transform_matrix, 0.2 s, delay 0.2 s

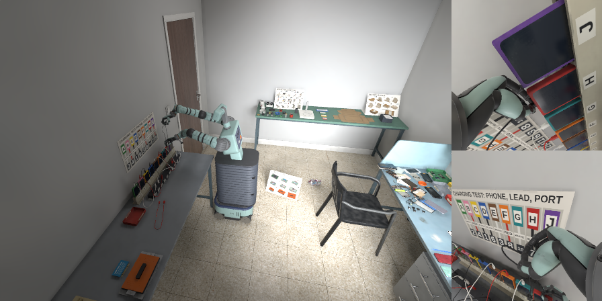R 643 171 1202, -4 72 -70, 100 6 0, 0, tips 15 32 90, 17 42 91, 5 37 54. L 690 119 945, 17 94 -30, -98 15 -9, 0, tips 11 -33 104, 18 -45 104, 0 -46 105. Base. Camera -266 1883 2147, 16 -82 -55, -98 -19 -1
right matrix: -0.042 0.998 -0.039 0.643 0.694 0.058 0.717 0.171 0.718 0.003 -0.696 1.202; gripper: 0.000; thumb: 0.015 0.032 0.090; index: 0.017 0.042 0.091; middle: 0.005 0.037 0.054
left matrix: 0.039 -0.984 0.172 0.690 -0.314 0.151 0.937 0.119 -0.949 -0.091 -0.303 0.945; gripper: 0.000; thumb: 0.011 -0.033 0.104; index: 0.018 -0.045 0.104; middle: 0.000 -0.046 0.105
base: 0.000 0.000 0.000

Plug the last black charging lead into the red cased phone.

right matrix: -0.041 0.998 -0.040 0.644 0.695 0.057 0.717 0.171 0.718 0.002 -0.696 1.201; thumb: 0.016 0.036 0.089; index: 0.017 0.039 0.090; middle: 0.005 0.037 0.055
left matrix: 0.033 -0.985 0.170 0.690 -0.318 0.151 0.936 0.120 -0.947 -0.085 -0.309 0.941; thumb: 0.016 -0.055 0.092; index: 0.016 -0.031 0.097; middle: 0.004 -0.036 0.099
